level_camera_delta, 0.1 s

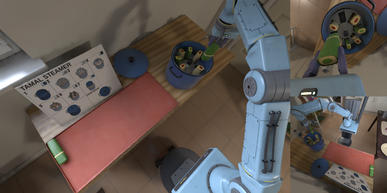R 358 490 478, 0 100 -9, -99 1 14, 42. Base. Camera 1655, 8 93 37, 100 -8 0

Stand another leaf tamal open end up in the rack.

R518515517500505501490 B500500500
